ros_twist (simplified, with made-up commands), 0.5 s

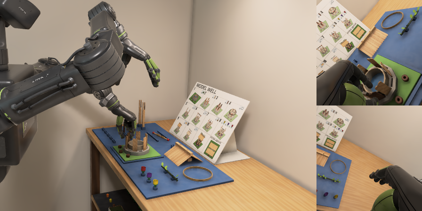R 426 9 392, 0 0 -100, 100 0 0, 96, tips 15 -12 123, 21 106 124, 4 106 125, -13 107 122, -28 104 102. L 425 354 85, 2 -1 -100, -99 14 -2, 10, tips 15 -29 125, 15 -65 126, 6 -44 74, -10 -40 66, -21 -39 60. Base. Camera 330 -1023 601, 16 95 -26, 99 -15 4

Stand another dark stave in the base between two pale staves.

right_twist: {linear: {x: 0.000, y: 0.000, z: 0.000}, angular: {x: 0.00, y: 0.00, z: 0.00}}
right_gripper: {position: 0.096}
right_thumb: {thumb_x: 0.000, thumb_y: 0.000, thumb_z: 0.000}
right_index: {index_x: 0.000, index_y: 0.000, index_z: 0.000}
right_middle: {middle_x: 0.000, middle_y: 0.000, middle_z: 0.000}
right_ring: {ring_x: 0.000, ring_y: 0.000, ring_z: 0.000}
right_little: {little_x: 0.000, little_y: 0.000, little_z: 0.000}
left_twist: {linear: {x: 0.000, y: 0.049, z: 0.077}, angular: {x: 0.00, y: 0.00, z: 0.09}}
left_gripper: {position: 0.012}
left_thumb: {thumb_x: 0.000, thumb_y: 0.002, thumb_z: 0.000}
left_index: {index_x: 0.000, index_y: -0.003, index_z: 0.000}
left_middle: {middle_x: 0.000, middle_y: 0.000, middle_z: 0.000}
left_ring: {ring_x: 0.000, ring_y: 0.000, ring_z: 0.000}
left_little: {little_x: 0.000, little_y: 0.000, little_z: 0.000}
cmd_vel: {linear: {x: 0.000, y: 0.000}, angular: {z: 0.000}}
